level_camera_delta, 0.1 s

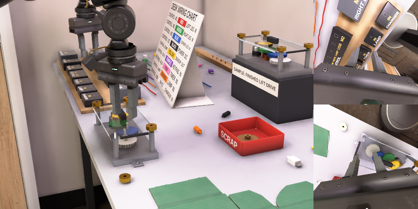R -87 348 904, 0 100 0, -82 -1 58, 38. L -240 318 1390, 0 100 0, -81 0 -59, 35. Base. Camera 1272, -1 35 94, 100 3 0

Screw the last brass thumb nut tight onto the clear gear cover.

R501500469500467499500 L500500500 B500500500
